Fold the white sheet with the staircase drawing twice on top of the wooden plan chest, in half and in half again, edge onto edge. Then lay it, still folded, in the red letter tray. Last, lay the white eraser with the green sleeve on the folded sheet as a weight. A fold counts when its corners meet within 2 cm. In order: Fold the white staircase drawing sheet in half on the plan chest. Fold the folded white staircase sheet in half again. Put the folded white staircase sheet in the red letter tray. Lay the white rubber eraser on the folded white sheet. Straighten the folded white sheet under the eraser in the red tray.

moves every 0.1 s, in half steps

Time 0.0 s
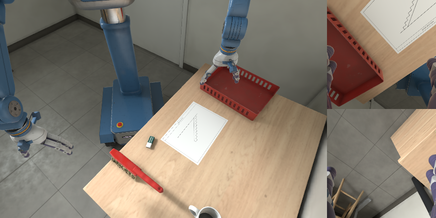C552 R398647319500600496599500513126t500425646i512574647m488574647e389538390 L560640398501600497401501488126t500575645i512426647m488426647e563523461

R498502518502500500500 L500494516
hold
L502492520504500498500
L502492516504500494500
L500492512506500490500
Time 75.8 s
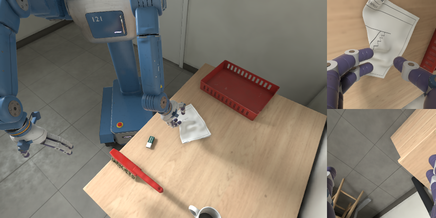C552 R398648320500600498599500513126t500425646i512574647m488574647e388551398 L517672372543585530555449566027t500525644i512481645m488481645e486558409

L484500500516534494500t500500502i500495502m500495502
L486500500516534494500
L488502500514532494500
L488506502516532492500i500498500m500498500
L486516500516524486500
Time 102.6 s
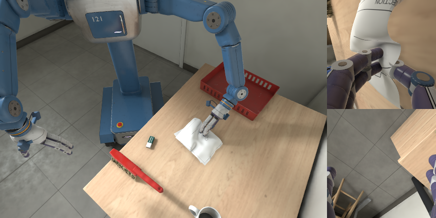C552 R398648320500600498599500513126t500425646i512574647m488574647e388551398 L547689363442564450550577540000t500508647i512495648m488495648e553584432

L500496506508498490500t500500498i500499498m500499498
L502494508514500486500t500510499i500488499m500488499
L506494508518500480500t500516499i500482499m500482499
L510494512520500476500t500516499i500483499m500482499
L514494518522498474500t500509499i500490499m500490499
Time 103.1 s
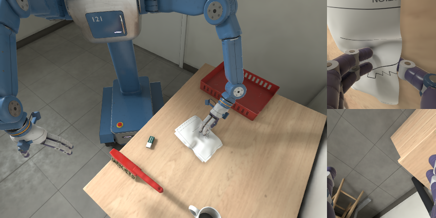C552 R398648320500600498599500513126t500425646i512574647m488574647e388551398 L549689365454579460561561550028t500524646i512478647m488478646e552577433

L522492524522498476500m500496500
L528490528520500478500i500499500
L531480532520500478500
L529468532520500478500
L522452526522502476500
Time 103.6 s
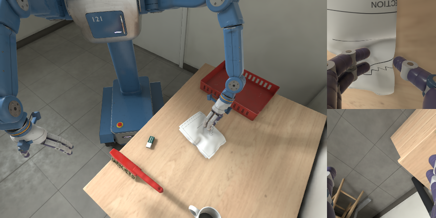C552 R398648320500600498599500513126t500425646i512574647m488574647e388551398 L556685371472592474571538559032t500525645i512476646m488476647e553568437

L514444522522506476500
L506460514514504482500
L504482512
L502496510504500498500
hold
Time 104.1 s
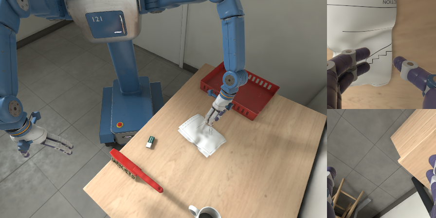C552 R398648320500600498599500513126t500425646i512574647m488574647e388551398 L557679372481596482576526559032t500525645i512476646m488476647e552562439

hold
L500494510
hold
Lt500502500i500498500m500499500
L502494508502508498500t500513500i500486500m500487500
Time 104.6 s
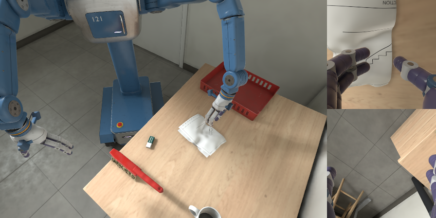C552 R398648320500600498599500513126t500425646i512574647m488574647e388551398 L557679372480597483576526559032t500526645i512476646m488476647e551562439

L500492506504522494500t500525500i500475500m500475500
L498490504504532490500t500534500i500466500m500466500
L498490504504536488500t500537500i500462500m500462500
L498490506504536488500t500527499i500474499m500474499
L498490506504536488500t500514499i500486499m500485499
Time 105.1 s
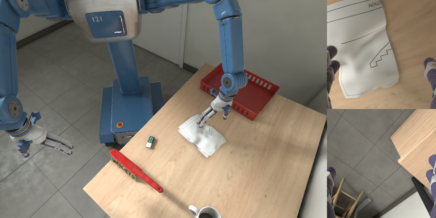C552 R398648320500600498599500513126t500425646i512574647m488574647e388551398 L556678372485598491593517533126t500573646i512429647m488429647e548560435

L498490504504534490500m500495499
L498492504506534490500t500501500i500498500
L498494504504534490500
L498494504502536490500
L496496506502536492500
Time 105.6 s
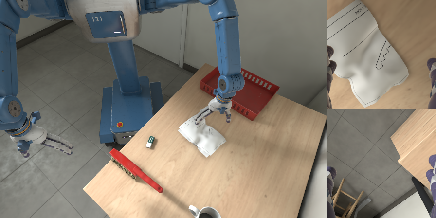C552 R398648320500600498599500513126t500425646i512574647m488574647e388551398 L556677371492600498600508501126t500575645i512426647m488426647e543559431

L496498506500536492500
L496500506500534494500
L496500504500536496500
L494502504500536496500
L494502504498536494500
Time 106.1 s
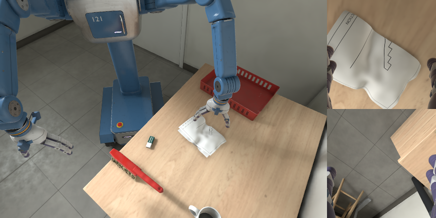C552 R398648320500600498599500513126t500425646i512574647m488574647e388551398 L554678371496600499594504467126t500575645i512426647m488426647e540559428

L494502506498536494500
L494502506498536496500
L496502506500536496500
L496502504500536494500
L494502504498536494500
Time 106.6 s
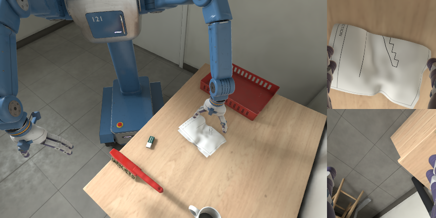C552 R398648320500600498599500513126t500425646i512574647m488574647e388551398 L552679370500600499578499437126t500575645i512426647m488426647e538558426

L494502506498536496500
L496500506500526496500
L500498506500512498500
hold
hold
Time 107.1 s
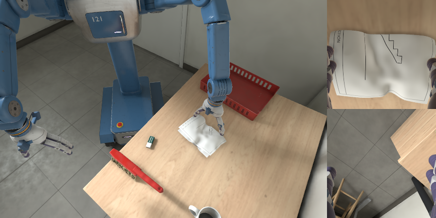C552 R398648320500600498599500513126t500425646i512574647m488574647e388551398 L551680370501600498567498425126t500575645i512426647m488426647e537558426

hold
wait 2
L502496508
hold
hold
L504498506t500499500i500501500m500501500
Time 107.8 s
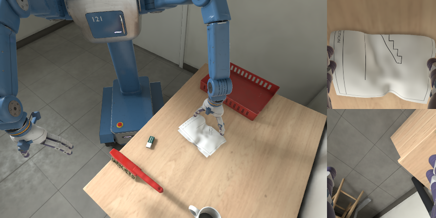C552 R398648320500600498599500513126t500425646i512574647m488574647e388551398 L551680370501600498567498426126t500575645i512426647m488426647e537558426

L506506498506498504500t500495500i500505500m500505500
L508516490510498508500t500495500
L504520490510500508500t500495500i500504500m500504500
L500520496506500506500t500499500i500499500m500501500
L496520500t500495502i500504501m500504501
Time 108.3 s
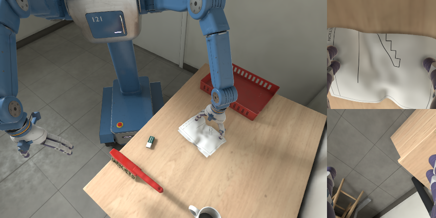C552 R398648320500600498599500513126t500425646i512574647m488574647e388551398 L552685367495600505567507426121t500569646i512430647m488432647e535565421

L496518504t500499500i500502500m500501500
L498518504t500494501i500506501m500505501
L500518506498500496500t500489502i500509502m500509502
L502516504496500494500t500487502i500510502m500511502
L500516506494500494500
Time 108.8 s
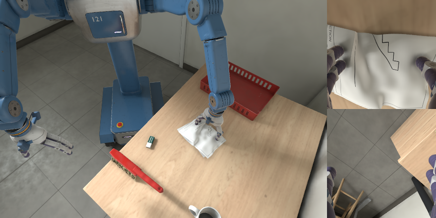C552 R398648320500600498599500513126t500425646i512574647m488574647e388551398 L551690366497600503567504426100t500558648i512440649m488440649e534569419

L500514506494500494500t500497500i500503500m500503500
L502514506494500494500t500501499i500500499m500501499
L502514506494500494500t500503499i500499499
L502512506t500502499i500499499
Li500501499
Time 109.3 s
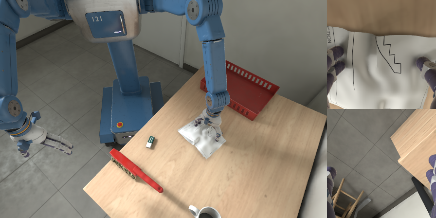C552 R397647320500600498599500513126t500425646i512574647m488574647e388551398 L551693367500600499567499426103t500560647i512440647m488439647e534569418

Lt500500499m500503500
Lt500500499
Li500501500
hold
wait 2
L502502506500498498500
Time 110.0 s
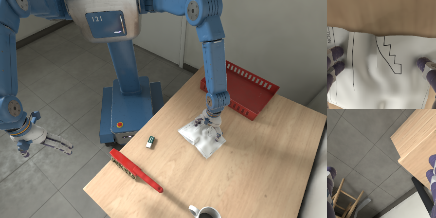C552 R398647320500600498599500513126t500425646i512574647m488574647e388551398 L551693367500600499567500426103t500560646i512440647m488439646e534570418

hold
hold
Lt500501500
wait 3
Lt500496501i500503501m500505501
L504502506500500500500t500491501i500507501m500509501
